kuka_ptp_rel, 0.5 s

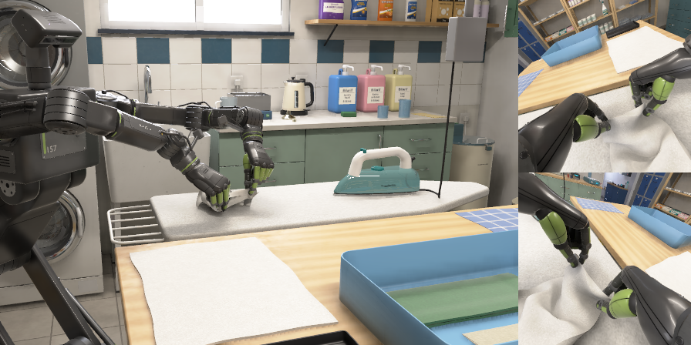R joints 102 3 -115 85 61 -48 110, 543 129 30, 0 36 -93, 100 -2 -1, 0, tips 15 39 125, 16 54 126, 7 44 65, -9 40 58, -21 41 53. L joints 78 50 -72 80 97 -61 0, 578 216 61, -15 -24 -96, -86 51 1, 0, tips 15 -50 124, 15 -65 125, 7 -46 64, -10 -43 56, -22 -42 51. Torso joints 379. Camera 1248 -1046 462, -44 87 -24, 89 45 1

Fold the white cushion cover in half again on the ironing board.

R: PTP_REL {A1 5.93, A2 4.05, A3 4.93, A4 5.88, A5 4.25, A6 -3.79, A7 0.39}
R: SET_middle({middle_x 0.0, middle_y 1.0, middle_z -0.9})
R: SET_ring({ring_x -0.8, ring_y 2.1, ring_z -1.8})
R: SET_little({little_x -0.2, little_y 0.6, little_z -1.0})
L: PTP_REL {A1 6.28, A2 6.54, A3 -1.49, A4 11.69, A5 -4.01, A6 -1.83, A7 17.26}
